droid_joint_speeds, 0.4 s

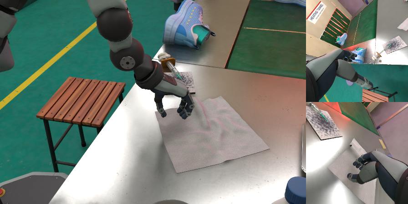R joints 135 -5 -41 130 -37 23 -8, 437 -352 34, 0 0 -100, 97 -23 0, 28, tips 13 18 104, 18 57 105, 4 59 105, -10 61 102. L joints 159 -5 60 105 51 -23 19, 434 -49 235, 0 0 -100, -100 0 0, 81, tips 13 10 103, 18 -89 104, 3 -89 105, -11 -90 102. Torso joints 630. Camera 130 -946 543, 32 75 -58, 90 -43 -5

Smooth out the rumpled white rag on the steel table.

[-0.05, 0.02, 0.02, 0.00, 0.01, 0.06, -0.01, 0.62, 0.000, 0.004, 0.000, 0.000, 0.000, 0.000, 0.000, 0.000, 0.000, 0.000, 0.000, 0.000, 0.00, 0.00, 0.00, 0.00, 0.00, 0.00, 0.00, 0.00, 0.000, 0.000, 0.000, 0.000, 0.000, 0.000, 0.000, 0.000, 0.000, 0.000, 0.000, 0.000, 0.000]
